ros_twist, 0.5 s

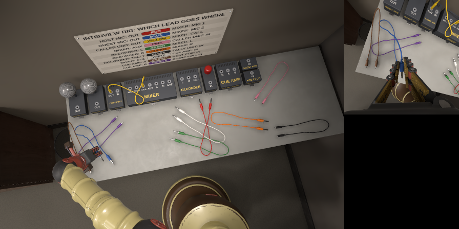R 349 581 173, 28 -3 -96, 62 -76 21, 12. Base. Camera 327 219 1294, 21 3 -98, 11 -99 -1

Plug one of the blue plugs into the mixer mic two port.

twist: {linear: {x: 0.170, y: -0.083, z: 0.000}, angular: {x: 0.14, y: -0.69, z: -0.19}}
gripper: {position: 0.000}
cmd_vel: {linear: {x: 0.000, y: 0.000}, angular: {z: 0.000}}
